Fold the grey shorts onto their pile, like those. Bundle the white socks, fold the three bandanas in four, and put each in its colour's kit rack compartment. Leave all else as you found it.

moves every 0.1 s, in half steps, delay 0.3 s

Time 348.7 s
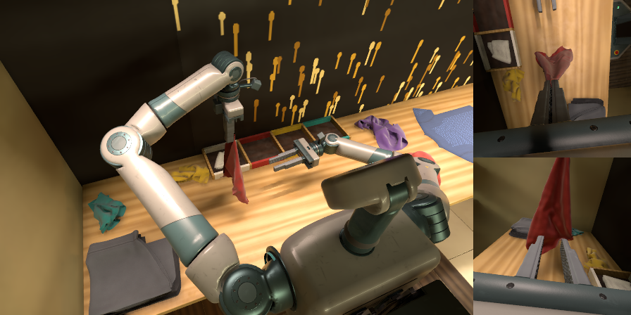C547 R530720443407508464464501593032e666711425 L490672430499600500537501407002e429630377

hold
hold
hold
hold
hold
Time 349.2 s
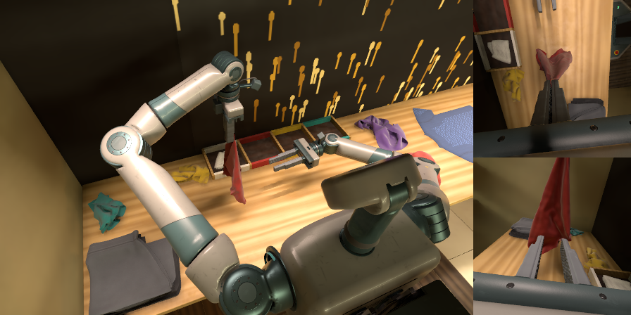C547 R530720443407508464464501593032e666711425 L490672430499600500537501407002e429630377

hold
hold
hold
hold
hold
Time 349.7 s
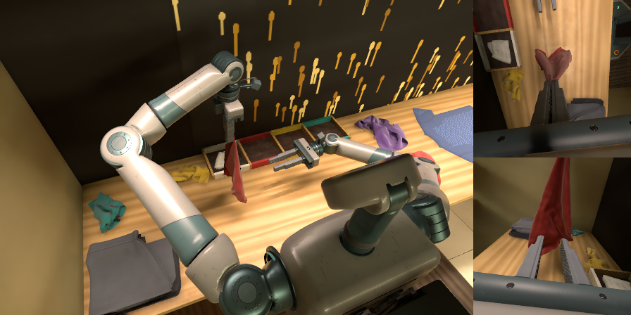C547 R530720443407508464464501593032e666711425 L490672430499600500537501407002e429630377

hold
hold
hold
hold
hold
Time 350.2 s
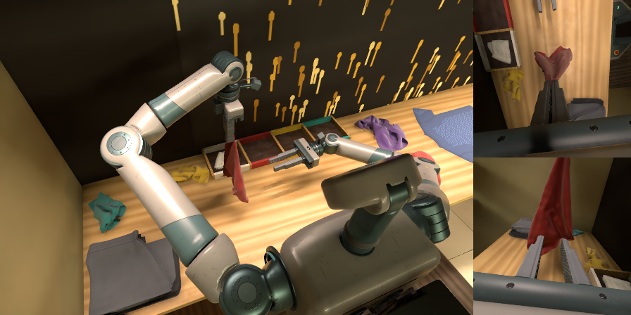C547 R530720443407508464464501593032e666711425 L490672430499600500537501407002e429630377

hold
hold
hold
hold
hold
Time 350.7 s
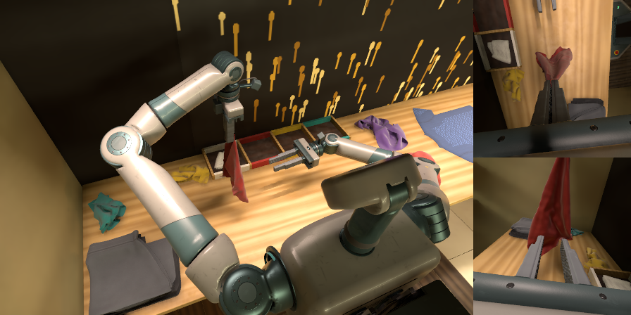C547 R530720443407508464464501593032e666711425 L490672430499600500537501407002e429630377

hold
hold
hold
hold
hold
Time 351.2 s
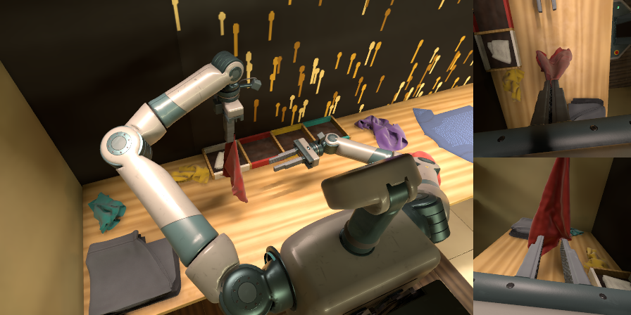C547 R530720443407508464464501593032e666711425 L490672430499600500537501407002e429630377

hold
hold
hold
hold
hold
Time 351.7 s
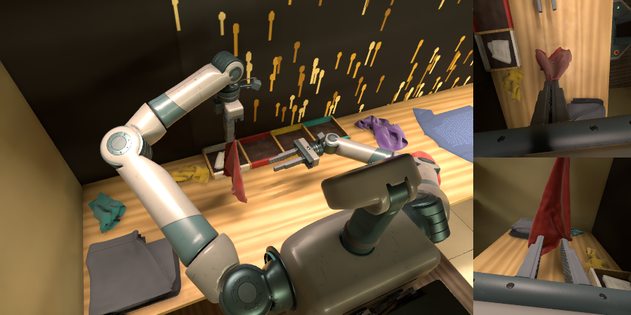C547 R530720443407508464464501593032e666711425 L490672430499600500537501407002e429630377

hold
hold
hold
hold
hold
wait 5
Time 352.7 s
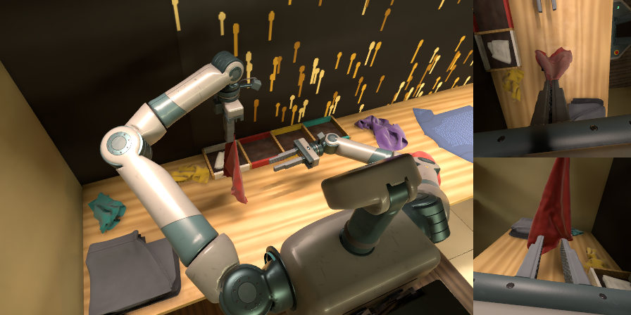C547 R530720443407508464464501593032e666711425 L490672430499600500537501407002e429630377

hold
hold
hold
hold
hold
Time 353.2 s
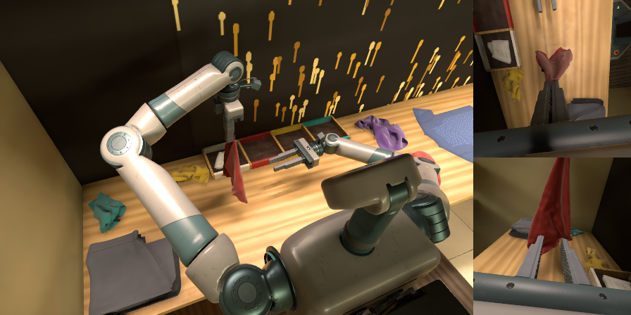C547 R530720443407508464464501593032e666711425 L490672430499600500537501407002e429630377

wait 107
R498498495 L500500496500506500500e499498497
R498498495501498498500 L500500496500510500500e500490496
R496496494503498497500 L498498495500518500500e499480491
R496496494505496493500 L498498495501524498500e499472487
R494496493506496491500 L497498497501530498500e501472487
